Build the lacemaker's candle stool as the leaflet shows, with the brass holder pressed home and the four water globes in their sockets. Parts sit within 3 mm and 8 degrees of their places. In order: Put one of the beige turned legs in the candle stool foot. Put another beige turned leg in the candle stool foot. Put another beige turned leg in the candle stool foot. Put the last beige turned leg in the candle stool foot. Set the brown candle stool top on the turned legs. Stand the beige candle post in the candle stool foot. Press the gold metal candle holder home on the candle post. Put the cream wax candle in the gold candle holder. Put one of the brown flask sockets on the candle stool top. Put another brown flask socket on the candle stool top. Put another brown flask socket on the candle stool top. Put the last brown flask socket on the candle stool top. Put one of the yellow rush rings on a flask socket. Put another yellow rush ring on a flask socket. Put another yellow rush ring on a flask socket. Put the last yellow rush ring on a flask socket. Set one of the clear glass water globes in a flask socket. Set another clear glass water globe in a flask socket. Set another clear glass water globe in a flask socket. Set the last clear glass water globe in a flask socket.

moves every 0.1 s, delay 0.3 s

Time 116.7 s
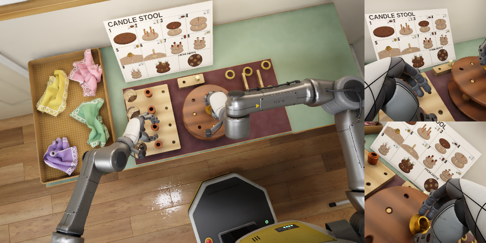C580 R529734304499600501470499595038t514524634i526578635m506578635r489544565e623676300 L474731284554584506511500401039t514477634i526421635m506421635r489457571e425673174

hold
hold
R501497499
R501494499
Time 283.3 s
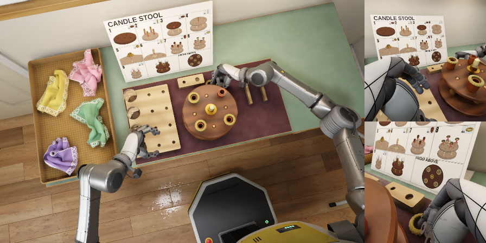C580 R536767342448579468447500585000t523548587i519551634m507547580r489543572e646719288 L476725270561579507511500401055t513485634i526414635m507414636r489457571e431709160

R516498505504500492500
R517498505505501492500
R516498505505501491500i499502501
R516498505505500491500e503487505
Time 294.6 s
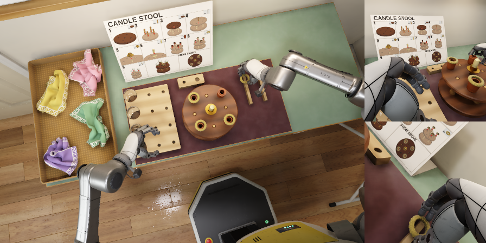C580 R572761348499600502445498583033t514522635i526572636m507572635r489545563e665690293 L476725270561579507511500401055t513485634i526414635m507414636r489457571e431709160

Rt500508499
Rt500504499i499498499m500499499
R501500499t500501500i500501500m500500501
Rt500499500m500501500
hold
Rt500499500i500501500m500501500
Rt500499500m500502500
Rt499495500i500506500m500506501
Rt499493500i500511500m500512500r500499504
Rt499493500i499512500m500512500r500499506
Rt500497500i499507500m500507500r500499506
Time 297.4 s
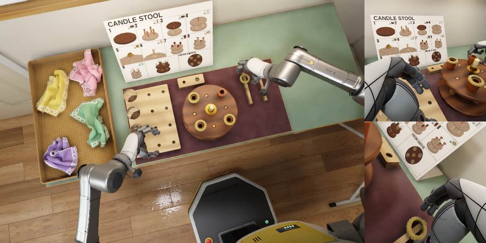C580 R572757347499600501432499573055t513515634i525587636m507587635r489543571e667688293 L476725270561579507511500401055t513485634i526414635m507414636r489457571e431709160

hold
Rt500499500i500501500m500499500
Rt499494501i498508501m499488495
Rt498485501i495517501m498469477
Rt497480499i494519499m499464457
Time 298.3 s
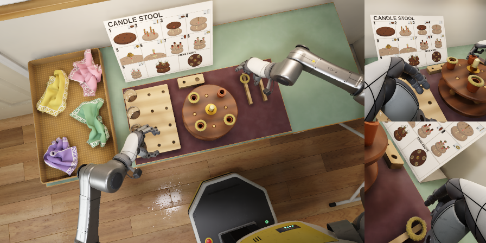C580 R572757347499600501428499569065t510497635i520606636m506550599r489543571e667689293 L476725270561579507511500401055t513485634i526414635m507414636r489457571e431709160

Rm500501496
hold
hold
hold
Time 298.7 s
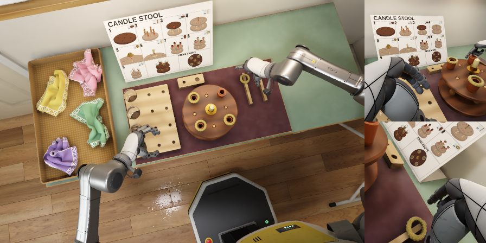C580 R572757347499600501428499569073t509490633i516612634m506547582r489543571e667689293 L476725270561579507511500401055t513485634i526414635m507414636r489457571e431709160

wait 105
Rt500504501i500495501
R500500499t501507501i500491501
R500501499t501509501i500489501
R501503499t502510500i500490500
R501504499t502510500i500490500
R500505499t502509500i500490500
R500505500t501509500i500495500
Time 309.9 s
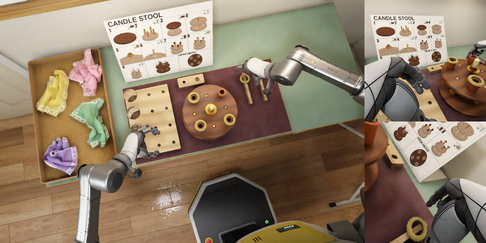C580 R572757347499600501428499569061t510497634i516602635m506547581r489543571e667689293 L476725270561579507511500401055t513485634i526414635m507414636r489457571e431709160

R500506499t501509500i500495500
R500506499t499500500i500498500
R501505499t500503500i501492500m500500498r500500498
R501504499t500501500i500498500m500500499r499500500
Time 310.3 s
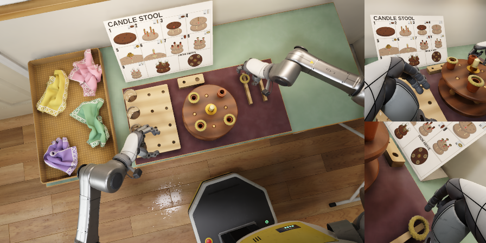C580 R572759347499600501428499569043t512509634i516590635m506547581r489543571e667690293 L476725270561579507511500401055t513485634i526414635m507414636r489457571e431709160

R501503499t500501500r500500501
R501502499t500502500m500500501
R501501499t500501500i500497500
Rt500505499i501492499m500500498r500500497
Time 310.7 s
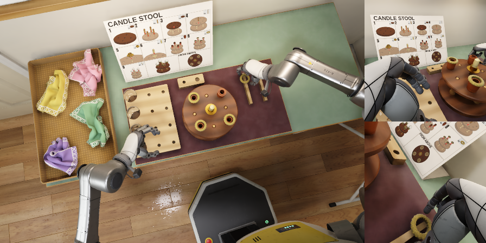C580 R572762347499600501428499569036t512513634i517584636m506547579r489543570e666691293 L476725270561579507511500401055t513485634i526414635m507414636r489457571e431709160

Rt500500499i500501500m500500501r500500499
Rt500499500m500500501r500500501
Rt500499500
Ri500498500r500500501
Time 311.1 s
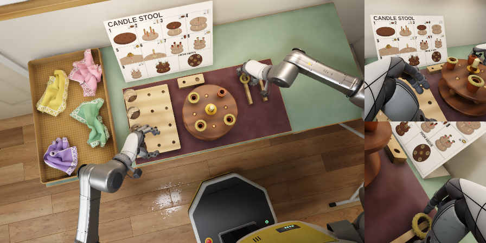C580 R572763347499600501428499569033t513516634i517582635m506547579r489543571e666692293 L476725270561579507511500401055t513485634i526414635m507414636r489457571e431709160

Rt501505500i500495500
R500499500i500495500
Ri500495500
Rt501503500i500495500
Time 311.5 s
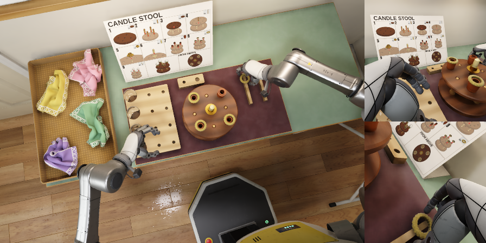C580 R572763347499600501428499569034t513516634i516585636m506547580r489543572e666692293 L476725270561579507511500401055t513485634i526414635m507414636r489457571e431709160

Ri500495500
Rt501503500i500495500
Rt499500500i500498499
Rt500505500i500495499m500500498r500500498
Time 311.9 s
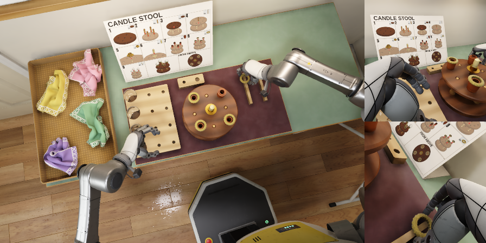C580 R572763347499600501428499569026t514521634i517578636m507547580r489543572e666692293 L476725270561579507511500401055t513485634i526414635m507414636r489457571e431709160

Rt500507499i500493499m500500496r500500497
Rt500508499r500500497
Rt501508499i501493499m500500497r500500497
Rt501508499m500500497r500500497
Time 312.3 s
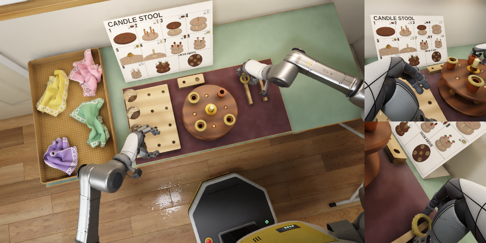C580 R572763347499600501428499569024t514521634i517576635m507547579r489543570e666692293 L476725270561579507511500401055t513485634i526414635m507414636r489457571e431709160

Rt501508499m500500497r500500497
Rt500508499m500500497r500500497
Rt500508499m500500497r500501497
hold
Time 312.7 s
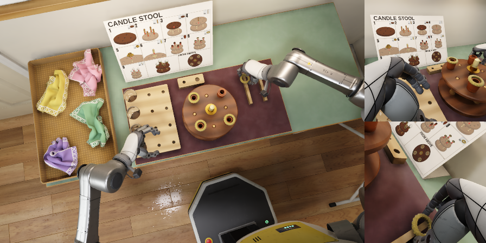C580 R572763347499600501428499569024t514522634i517576636m507547575r489543567e666692293 L476725270561579507511500401055t513485634i526414635m507414636r489457571e431709160

Rt500508499m500501498r500501498
hold
hold
hold
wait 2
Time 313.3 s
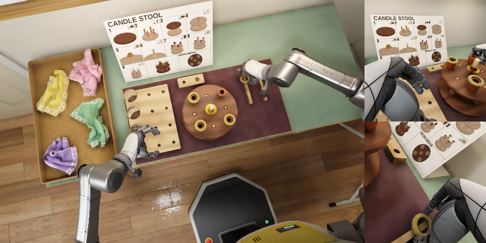C580 R572763347499600501428499569024t514522634i517576636m507548570r489545562e666692293 L476725270561579507511500401055t513485634i526414635m507414636r489457571e431709160

hold
R501498499
R501497499
R500495499
R500492499
R500490499
R500489499
R500490498
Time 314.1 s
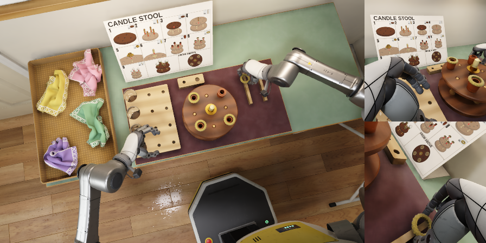C580 R572762347499600501428499569024t514522634i517576636m507548570r489545562e666691293 L476725270561579507511500401055t513485634i526414635m507414636r489457571e431709160

R500491499
R501493499499500500500
R501495499
hold
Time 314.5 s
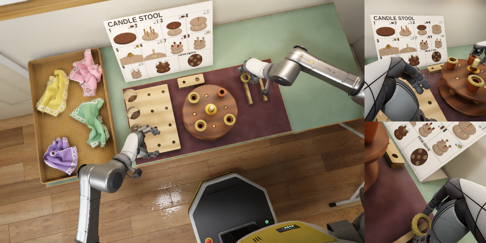C580 R571758347499600501428499569024t514522634i517576636m507548570r489545562e667689293 L476725270561579507511500401055t513485634i526414635m507414636r489457571e431709160

hold
hold
R501498499
R500495499
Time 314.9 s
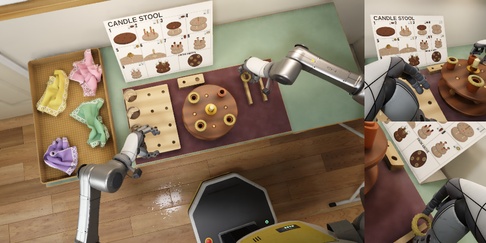C580 R571756347499600500428500569024t514522634i517576636m507548570r489545562e667688293 L476725270561579507511500401055t513485634i526414635m507414636r489457571e431709160

R500491499
R499487498
R498483497
R498479496
R497474496
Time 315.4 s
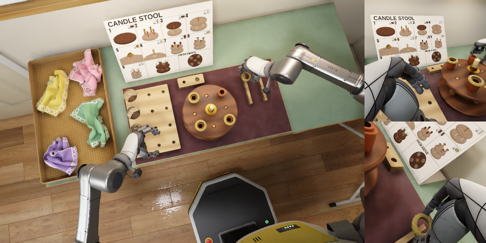C580 R571754347499600500428500569024t514522634i517576636m507548570r489545562e667687293 L476725270561579507511500401055t513485634i526414635m507414636r489457571e431709160

R496470496
R495466495501500499500
R493464492
R487463488
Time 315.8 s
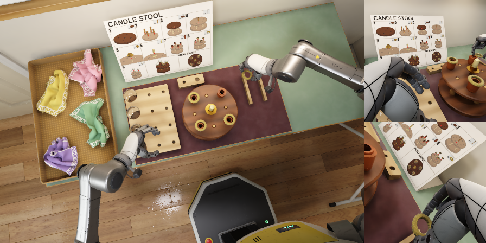C580 R569745345499600500428499569024t514522634i517576636m507548570r489545562e667683294 L476725270561579507511500401055t513485634i526414635m507414636r489457571e431709160

R480465483
R473473478
R468481474
R467490474501500500500
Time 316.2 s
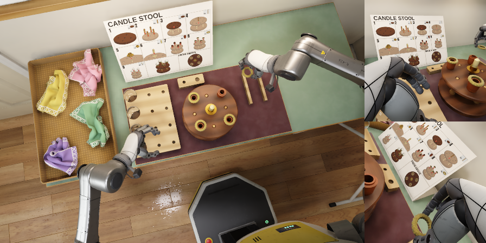C580 R565730342500600501428499569024t514522634i517576636m507548570r489545562e666675295 L476725270561579507511500401055t513485634i526414635m507414636r489457571e431709160

R470496476
R474499478
R476499480
R480502483
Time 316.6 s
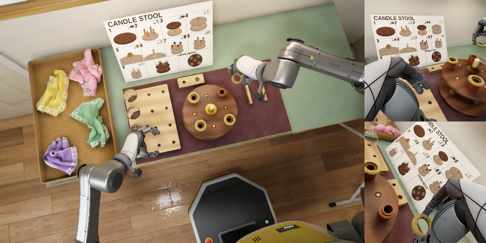C580 R553724333500600502428499569024t514522634i517576636m507548570r489545562e657671297 L476725270561579507511500401055t513485634i526414635m507414636r489457571e431709160

R485505486501499500500
R491508490
R495509494
R498508496
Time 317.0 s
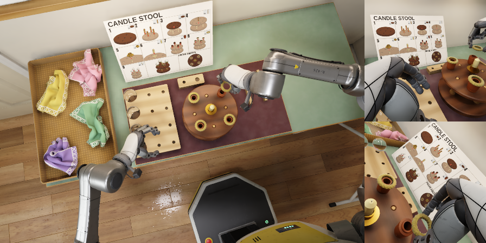C580 R542725324500600502428499569024t514522634i517576636m507548570r489545562e648670299 L476725270561579507511500401055t513485634i526414635m507414636r489457571e431709160

R500505498
R501502499
hold
hold
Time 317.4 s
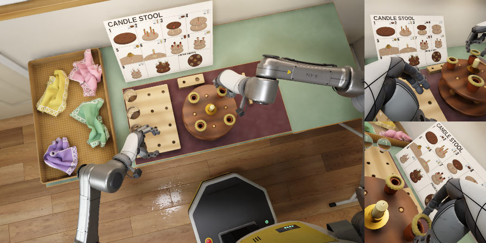C580 R540728322500600503427498569024t514522634i517576636m507548570r489545562e645672300 L476725270561579507511500401055t513485634i526414635m507414636r489457571e431709160

R502502500500501499500
R502504500499501497500
R502504499
R501503499
R501503499
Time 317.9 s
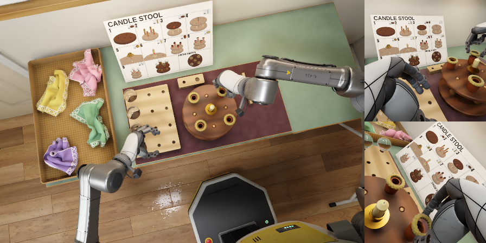C580 R540729322501600503428499569024t514522634i517576636m507548570r489545562e645672300 L476725270561579507511500401055t513485634i526414635m507414636r489457571e431709160

R501503499
R501503499
R501503499
hold
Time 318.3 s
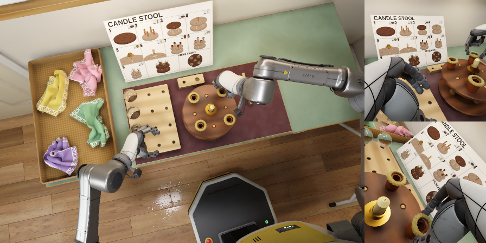C580 R540731322503600502428501569024t514522634i517576636m507548570r489545562e644673300 L475725270561579507511500401055t513485634i526414635m507414636r489457571e431709160

hold
hold
Rt500504499i500496499 L501499500t500503500i500497500m500496500
Rt500499500i500499500 L500499502499499501500t499506500i500493500m500493500
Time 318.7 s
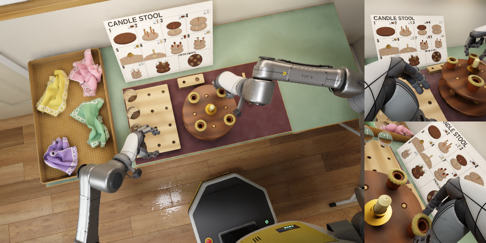C580 R540732322503600502428501569024t514522634i517576636m507548570r489545562e644673300 L476725270561579507511500401055t513485634i526414635m507414636r489457571e431709160

Ri500501500 L498499504499497502500t499507500i500493500m500493500
L496499507498495503500i500495500
Rt500499500i500501500 L495500509498493503500
Ri500501500 L494499512497491504500
R501498499t499495500i500505500m500500501 L493500515496490505500
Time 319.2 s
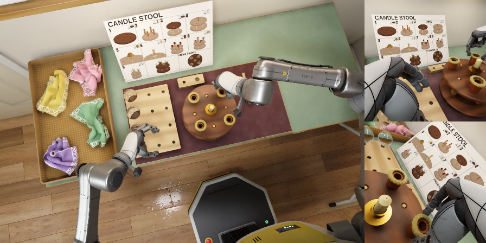C580 R540732322503600502428501569026t514520634i517577636m507548570r489545562e644673300 L475725271560579507513499401067t512491634i526407635m507407636r489457571e430708161

R501497499t499494500i500509500m500499505r500499504 L492500518496490506500
R502495499t500496500i500507500m500499507r500499506 L490501520496489506500
R502493499t500499500m500500506r500499506 L488500522495487507500
R501490499t500501500m500500504r500500505 L487500524495486507500
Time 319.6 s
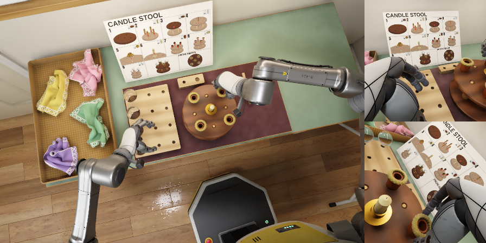C580 R540732322503600502428501569029t513518634i517579636m507548570r489545562e644673300 L472725276555583510525495403071t511493634i526405635m507406636r489457571e429704165

R501489499m500500503 L486500526495486508500
R501487500r500500502 L486500527495485508500
R502485500 L486499527495485509500
R506484499499500501500 L487500527494485509500
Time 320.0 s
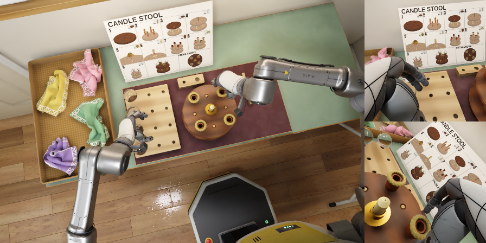C580 R540730322503600502428501569036t513515634i517586636m507548578r489543569e644672300 L466726286546588513542491410071t511493634i526405635m507406636r489457571e428699175

R512485499498500502500 L488500527494484508500
R518489500498501503500 L488500527494484508500
R523495500497501504500 L488501527494485509500
R527498500496501505500 L488501527495485509500e516498541
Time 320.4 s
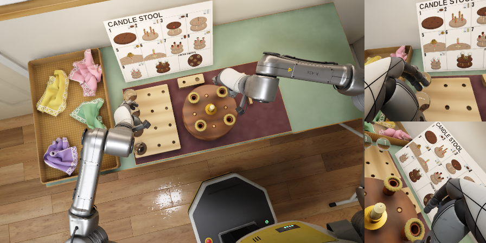C580 R540724322503600501428501569035t513516634i517586636m507547580r489543571e645669300 L458727297533593514561490421071t511493634i526405635m507406636r489457571e429696189

R528500500495502505500 L488502526495486508500
R528500500495502506500 L488504525495486508500
R528500500495502506500 L489507523495487508500
R528500499494502507500 L491511520495488507500
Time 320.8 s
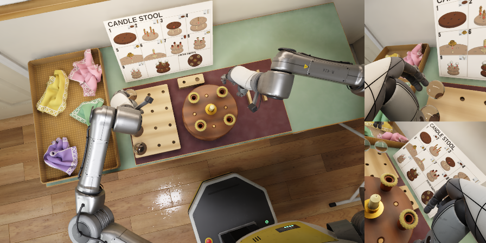C580 R549722322497600497429500570035t513516634i517586636m507547580r489543571e655669298 L452728309521597511578491438071t511493634i526405635m507406636r489457571e434693205

R528499499494502507500 L493515516495489506500
R528499499494502507500 L495518512496490506500
R528499500493502507500 L497519509497491506500
R528500500493502508500 L499519506498493504500
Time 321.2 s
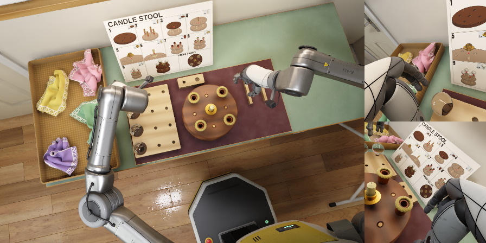C580 R560722322488599490431499572035t513516634i517586636m507547580r489543571e669672293 L446731319510599507589495454071t511493634i526405635m507406636r489457571e441692219

R528500500493502508500 L500519503498494503500e512499514
R527501500494502507500 L500518501498496503500
R525500500494502507500 L500516500499497502500
R523502499494502507500 L500515499
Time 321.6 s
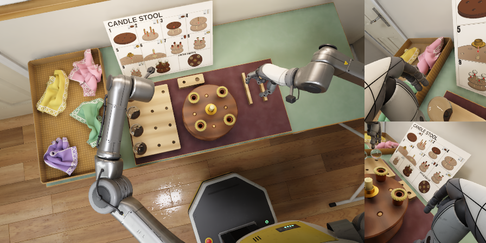C580 R571722322478596482433499575035t513516634i517586636m507547580r489543571e682675287 L444739323502600502594499467071t511493634i526405635m507406636r489457571e447693227

R521501500494502507500 L500513499
R518501500494502506500 L500512499
R516500499495502506500 L500510499
R514500499495501505500 L500508499
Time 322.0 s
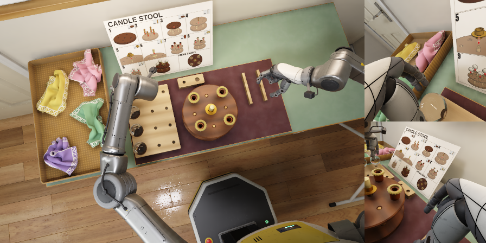C580 R581722322467591474436498577035t513516634i517586636m507547580r489543571e693677279 L444746324500600500596500471071t511493634i526405635m507406636r489457571e449693230

R512500499496501505500 L500507499
R509500499497501504500 L500506499
R507500499497501503500 L500504499
R505500499498501502500 L500502499
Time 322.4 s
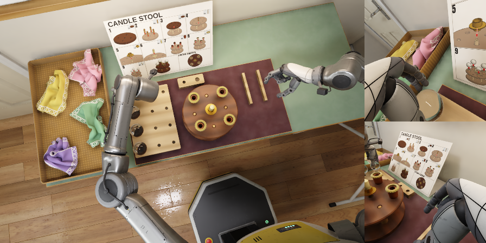C580 R588722322459586469438499578035t513516634i517586636m507547580r489543571e699680274 L444751324500600500596500471071t511493634i526405635m507406636r489457571e450695230

L500501499
R501499498499500501500
L499500498
hold
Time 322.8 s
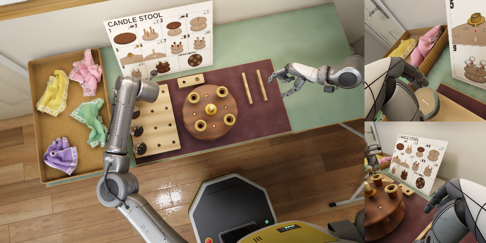C580 R591722322455583466439500579035t513516634i517586636m507547580r489543571e701682271 L444753324500600500596500471071t511493634i526405635m507406636r489457571e450696230

hold
hold
hold
R499499499
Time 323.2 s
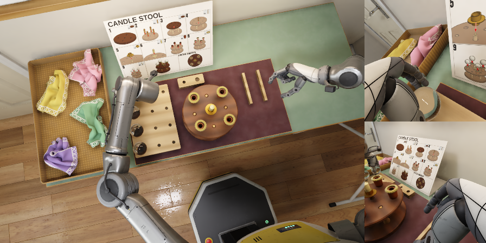C580 R591722322454582465439500579035t513516634i517586636m507547580r489543571e701683271 L444754324500600500596500471071t511493634i526405635m507406636r489457571e450697230

R498499498
R499499498 L499499499
hold
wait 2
Lt501497500i500504500m500504500
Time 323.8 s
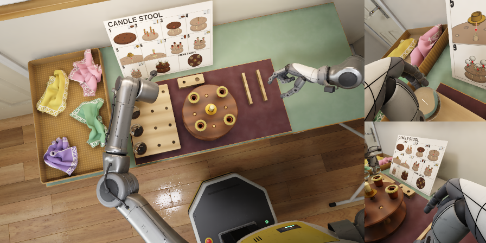C580 R591722322454582465439500579035t513516634i517586636m507547580r489543571e701683271 L443754324500600500596500471071t511493634i526405635m507406636r489457571e450697230

Lt501495500i500506500m500505500
Li500506500m500505500
Lt501496500i500505500m500505500
Lt501496500i500505500m500505500
Lt501496500i500505500m500505500
Lt501496500i500505500m500506500
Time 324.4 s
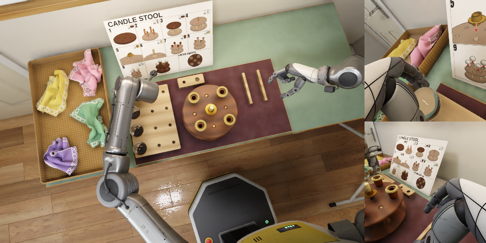C580 R591722322454582465439500579035t513516634i517586636m507547580r489543571e701683271 L443754324500600500596500471062t512489634i526411635m507411636r489457571e450697230

Lt500501500i500505500m500500499
Lt500499500i499500500m500501499
Lt501492499i499501500m499504499r500500499
Lt501486499i499504500m499507499r500500497
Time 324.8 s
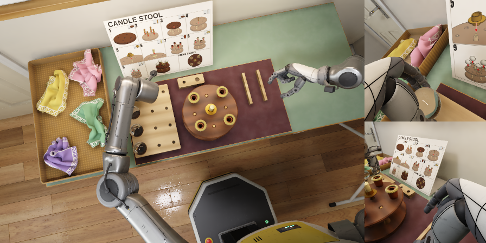C580 R591722322454582465439500579035t513516634i517586636m507547580r489543571e701683271 L443754324500600500596500471053t513486634i526417635m507415636r489457571e450697230

Lt501484498i500506499m500508498
Lt501486498i500507499r500500497
Lt501485498i500508499m500510498r500500497
Lt501485498r500500497
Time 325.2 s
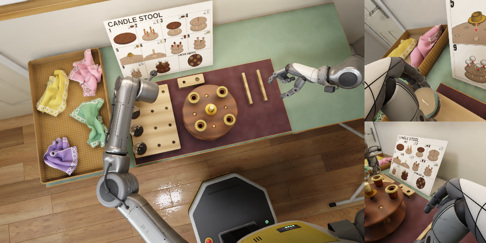C580 R591722322454582465439500579035t513516634i517586636m507547580r489543571e701683271 L443754324500600500596500471052t513485634i525417636m506416635r489457570e450697230

Lt501485498i499507499r500500497
Lt501485498m500509498r500499497
Lt501485498r500499497
Lt500485498
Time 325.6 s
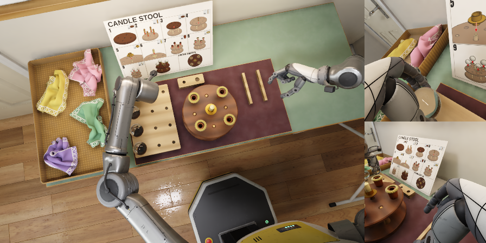C580 R591722322454582465439500579035t513516634i517586636m507547580r489543571e701683271 L443754324500600500596500471051t513484634i526418635m507416635r489457566e450697230

Lt500485498r500499498
Lt500485498
Lt500485498r500498499
Lt500485498
